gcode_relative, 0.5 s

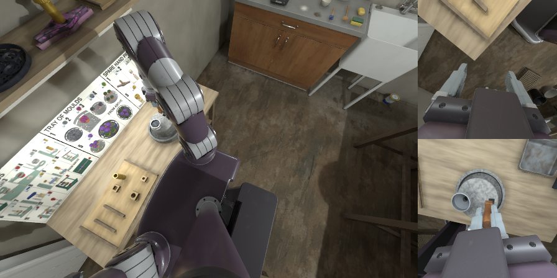R 420 -365 254, 19 7 -98, 32 -95 -1, 17. L 277 422 183, 0 0 -100, -88 -47 0, 80. Base. Camera -36 -52 908, 14 -33 -93, -92 -39 0

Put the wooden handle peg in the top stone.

T1 G91 G1 X-1.1 Y-6.9 Z-27.4 A0.2 B0.2 C0.6 S0.1
T2 G91 G1 X-0.1 Y-0.2 Z0.1
